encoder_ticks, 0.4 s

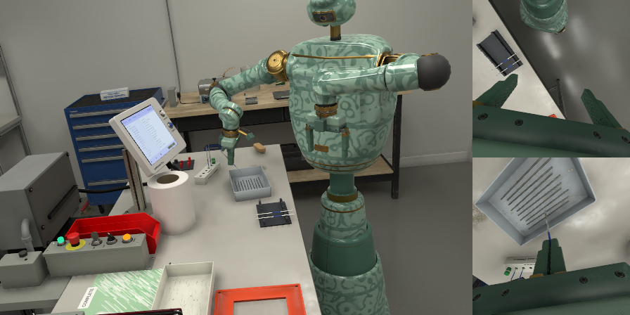R joints 38 68 -58 131 101 -120 162, 295 -329 135, -3 -18 -98, 89 44 -11, 2. L joints 106 40 -102 130 -113 97 -121, 321 134 273, 0 0 -100, 0 100 0, 110. Torso joints 487. Base. Camera 1387 790 769, -66 -66 -37, -67 73 -11
2482,2822,1389,3541,3196,680,3893,2,3253,2498,884,3523,764,3147,674,110,487,0,0,2048

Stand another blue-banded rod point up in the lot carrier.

2404,3006,1373,3618,2997,743,3918,0,3254,2498,884,3523,763,3147,674,110,487,0,0,2048
